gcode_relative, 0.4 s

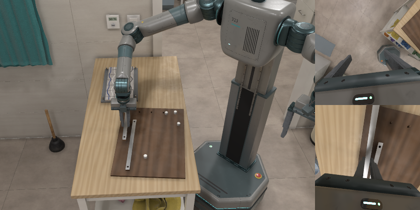R 597 -357 58, 0 0 -100, -68 74 0, 19. L 539 488 477, 0 0 -100, 0 -100 0, 128. Base. Camera 1397 626 1262, -56 -52 -65, -68 73 0

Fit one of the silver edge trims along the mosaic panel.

T1 G91 G1 X-14.5 Y-10.4 Z10.3 A0.0 B0.0 C0.0 S9.3
